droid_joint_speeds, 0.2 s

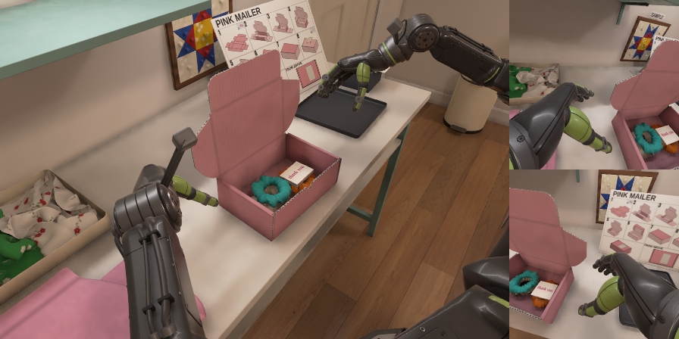R joints 36 55 -25 115 65 -67 53, 498 -206 158, 3 55 -83, 100 -5 0, 82, tips 15 -2 125, 21 95 126, 4 95 125, -13 95 122, -28 96 106. L joints 64 68 -70 99 96 -32 41, 544 235 146, 5 -72 -69, -100 -7 0, 96, tips 15 12 123, 21 -104 125, 4 -106 125, -13 -106 122, -28 -104 102. Torso joints 340. Base. Camera 135 528 596, 50 -58 -64, -76 -65 0

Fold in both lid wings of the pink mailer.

[-0.09, -0.12, 0.17, -0.30, 0.23, 0.33, -0.02, 0.09, 0.000, -0.011, 0.000, 0.000, 0.010, 0.000, 0.000, 0.007, 0.000, 0.000, 0.012, 0.000, 0.000, 0.017, -0.008, 0.27, -0.17, -0.12, 0.10, -0.68, -0.38, 0.53, 0.00, 0.000, 0.000, 0.000, 0.000, 0.000, 0.000, 0.000, 0.000, 0.000, 0.000, 0.000, 0.000, 0.000, 0.000, 0.000, 0.000, 0.000, 0.000, 0.00]
